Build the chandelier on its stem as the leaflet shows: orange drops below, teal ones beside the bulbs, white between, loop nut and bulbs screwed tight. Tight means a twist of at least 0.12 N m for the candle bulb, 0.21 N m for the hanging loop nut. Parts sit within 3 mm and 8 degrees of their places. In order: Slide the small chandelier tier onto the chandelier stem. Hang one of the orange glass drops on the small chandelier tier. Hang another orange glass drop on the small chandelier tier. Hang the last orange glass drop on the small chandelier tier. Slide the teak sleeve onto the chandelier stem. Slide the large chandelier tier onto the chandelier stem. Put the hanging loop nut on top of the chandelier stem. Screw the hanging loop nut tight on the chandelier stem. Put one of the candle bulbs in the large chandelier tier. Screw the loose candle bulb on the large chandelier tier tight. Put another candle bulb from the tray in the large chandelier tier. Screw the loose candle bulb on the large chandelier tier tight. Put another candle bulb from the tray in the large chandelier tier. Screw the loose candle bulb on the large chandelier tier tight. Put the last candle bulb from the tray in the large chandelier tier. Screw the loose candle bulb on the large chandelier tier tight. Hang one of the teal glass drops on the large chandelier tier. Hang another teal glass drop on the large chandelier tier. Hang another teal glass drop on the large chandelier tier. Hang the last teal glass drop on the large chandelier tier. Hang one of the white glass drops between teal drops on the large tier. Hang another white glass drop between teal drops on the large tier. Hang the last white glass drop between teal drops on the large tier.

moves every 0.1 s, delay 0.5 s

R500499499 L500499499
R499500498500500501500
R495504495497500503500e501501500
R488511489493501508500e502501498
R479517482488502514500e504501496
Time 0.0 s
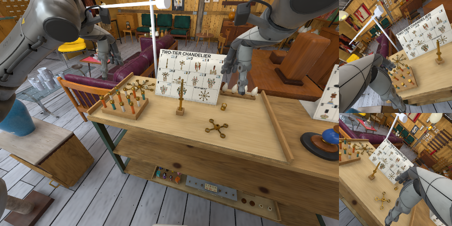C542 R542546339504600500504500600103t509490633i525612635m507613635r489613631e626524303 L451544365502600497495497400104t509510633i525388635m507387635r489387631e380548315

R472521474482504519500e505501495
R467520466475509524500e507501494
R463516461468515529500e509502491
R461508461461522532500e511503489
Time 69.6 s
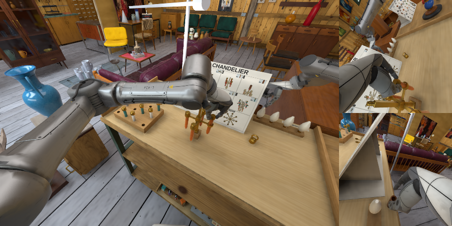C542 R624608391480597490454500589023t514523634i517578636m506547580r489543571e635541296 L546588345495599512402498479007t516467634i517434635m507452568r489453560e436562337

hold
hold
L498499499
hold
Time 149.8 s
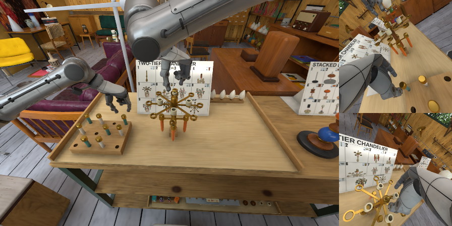C542 R501560359503600497578500563028t514520634i516581635m507547580r489544571e567483311 L446595364497600498402497479021t514475635i516422636m507453580r489456571e366564297

Rt496478500i505521501m498524544
Rt496476498i506524498m500557547
Rt497482497i506516497m501559529
hold
Rm501516500
Rt500499500i501501500
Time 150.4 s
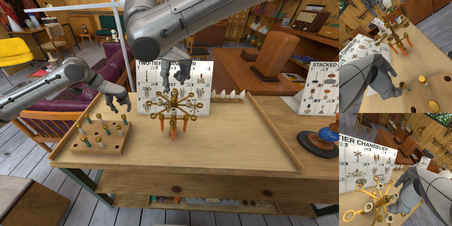C542 R501560359503600497578500563050t511508636i519596637m506551606r489544571e567483311 L446595364497600498402497479021t514475635i516422636m507453580r489456571e366564297

hold
hold
R515498508500496500500t501505501i500495501m500498500
R530497517500491500500t501508501i500492501m500494500
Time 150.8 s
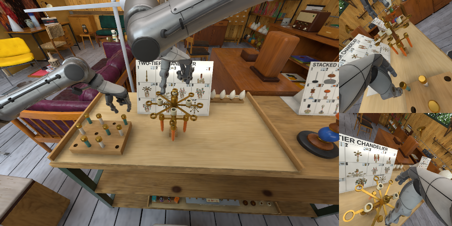C542 R501560359503600497578500563103t509490633i525612635m506609635r489544571e567483311 L446595364497600498402497479021t514475635i516422636m507453580r489456571e366564297

R543496524500488500500t502510500i500490500m500491500e542507497
R547496527500487500500t502510500i500490500m500490500e546508495
R547495528501486500500t502510500i500490500m500490500e547512494
R546495528501485500500t502510500i500490500m500490500e545514492
R547494529501485500500t502511500i500489500m500489500
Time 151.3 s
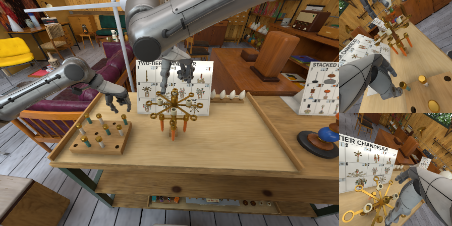C542 R503559361503600497577499564103t509491633i526611635m507612635r489544571e570484311 L446595364498600498402497479021t514475635i516422636m507453580r489456571e366564297

R548493529501486501500t502511500i500489500m500489500
R548494530501486501500t501504500i500495500m500489500
R548495531501486500500t500503500i500495500m500495500
R545495533501485500500t500503500m500496500e524515493
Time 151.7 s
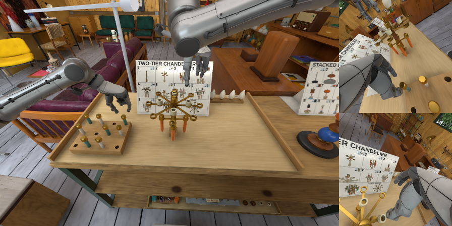C542 R523558373504600497560500580075t511506634i525596636m507598635r489544571e593489308 L446595364498600498402497479021t514475635i516422636m507453580r489456571e365565297

R541495536501485500500e516513497
R533494542501485500500t500503500i500498500m500497500e506515506
R526495548501485501500t500511499i500494499m500494499r500500498e495517515
R518498552501484501500t500499500i500500499m501500500r500500501e485519523
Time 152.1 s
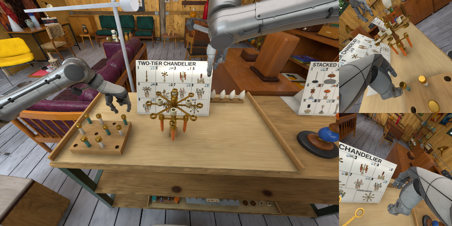C542 R540556383504600498544500590053t513516634i525585636m507586635r489544571e606494304 L446595364498600498402497479021t514475635i516422636m507453580r489456571e365564297

R512503552502484500500t500498500i500502500m500502500r500500501e479522528
R509516545502483500500e481527528
R508529534502482500500e486532525
R506542520502482500500e495534519
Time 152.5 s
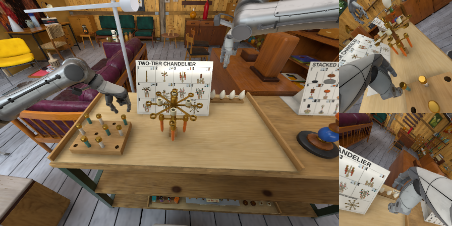C542 R559554401504600498521501598045t513519634i525581636m507581635r489544571e612501305 L446595364497600498402497479021t514475635i516422636m507453580r489456571e365565297

R502551509501484501500e502534511
R500554502501485501500e505534509
R500555499501486500500e504533508
R500553499501486500500
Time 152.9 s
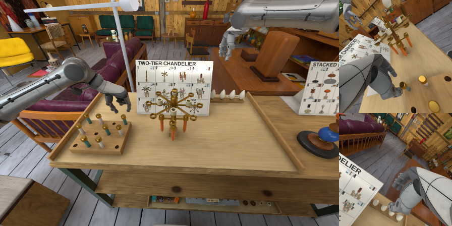C542 R565559420504600499496501600046t514520634i526582635m507582635r489544571e605512315 L446595364497600498402497479021t514475635i516422636m507453580r489456571e365565296

R500549500501487501500
R501539499500490501500
R501528498500493501500
R500514497
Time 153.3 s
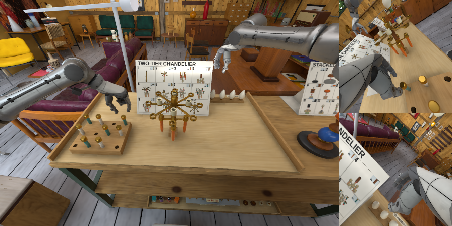C542 R566580423504600501472501596046t514520634i526582635m507582635r489544571e607525319 L446595364497600498402497479021t514475635i516422636m507453580r489456571e365564296

hold
hold
hold
hold
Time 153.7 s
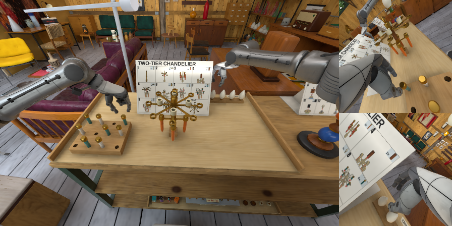C542 R567599423504600501457500590046t514520634i526582635m507582635r489544571e608535320 L446595364497600498402497479021t514475635i516422636m507453580r489456571e365564296

hold
hold
hold
hold
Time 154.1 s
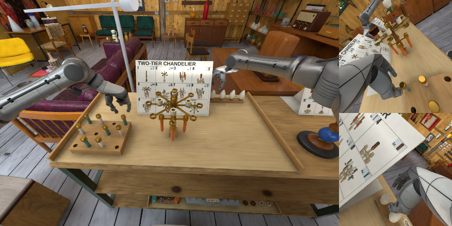C542 R567602422503600502454500589046t514520634i526582635m507582635r489544571e608537320 L446595364497600498402497479021t514475635i516422636m507453580r489456571e365564296

hold
hold
hold
R499499498
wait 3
R500515499
R500532499t500501500i500499500m500499500e493516505
R500537499t501505500i500495500m500495500
R500529499t501508500i500492500m500492500
R500516498t502510500i500490500m500490500
